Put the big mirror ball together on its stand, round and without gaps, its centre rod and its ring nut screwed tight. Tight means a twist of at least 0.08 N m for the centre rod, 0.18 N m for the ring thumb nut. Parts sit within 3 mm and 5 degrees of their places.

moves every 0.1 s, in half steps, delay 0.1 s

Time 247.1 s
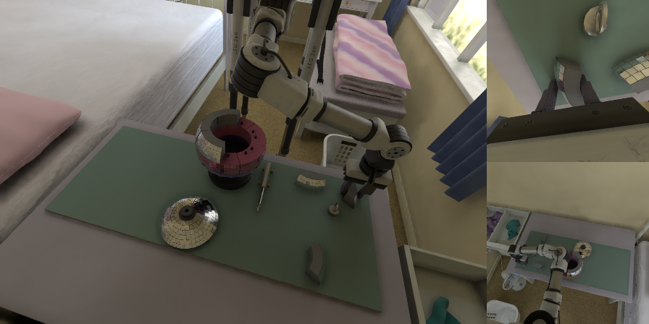C550 R593648346501600501403500526041e510563368

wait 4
R500492500
R500482498
R498464498
R496448501
R492428503
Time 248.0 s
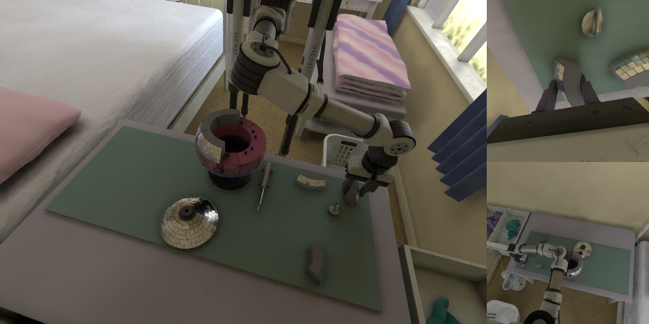C550 R593643345501600501403500525041e509561368

R485418507500498500500
R466420518500486500500
R446430527500476500500
R432438529500472500500
R426444528500472502500
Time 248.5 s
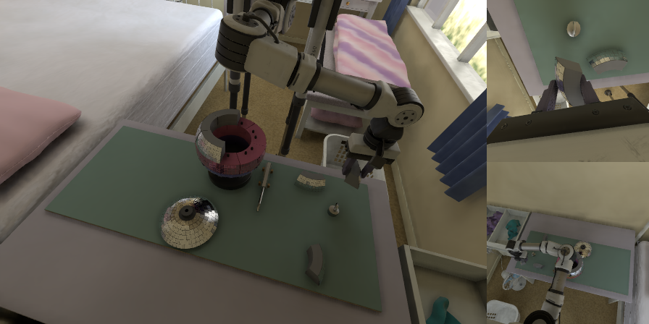C550 R585624349501600500401501515041e500550371

R426446532500470502500
R429446536502470500500
R430444540502470500500
R428446542500472502500
R428448540500472502500
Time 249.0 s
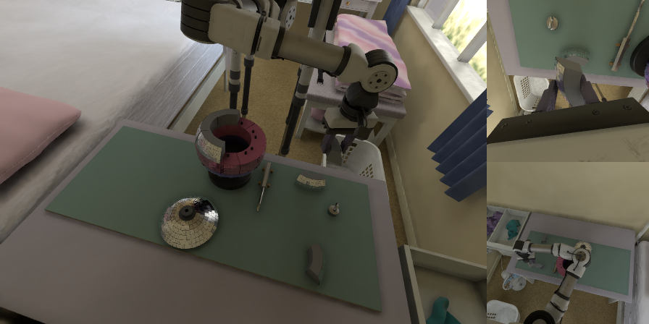C550 R567610358501600501401501489041e482542381

R425448539502472500500
R421446539502470500500e428490565
R420446542500470500500e428494571
R419454540500470502500e433498574
R417466538502470502500
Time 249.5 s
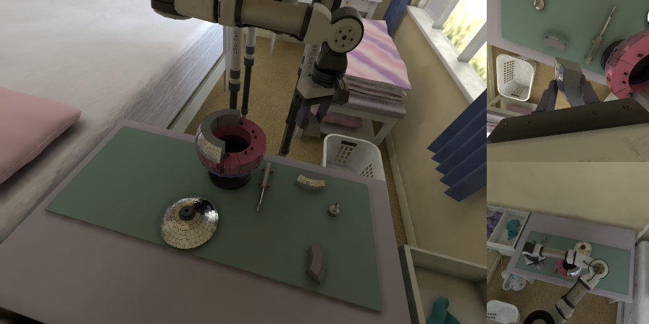C550 R547597369500600500406500465041e464537397

R415480538502468502500
R415492540502466502500
R416500544502464502500
R416504542502466502500
R425522535502472500500
